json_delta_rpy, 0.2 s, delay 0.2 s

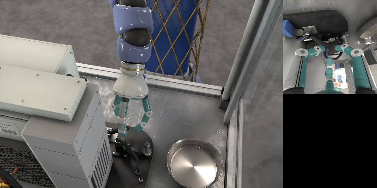R 826 30 106, 57 3 -82, 46 81 35, 35, tips 0 -24 146, 23 13 146, -23 13 146. Camera 1210 161 770, -60 -14 -79, -22 97 -1

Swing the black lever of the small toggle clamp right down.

{"arm": {"position": {"x": -2.4, "y": 7.1, "z": -14.4}, "rotation": {"roll": -2.1, "pitch": -0.4, "yaw": 6.0}, "grip": 0.26}}
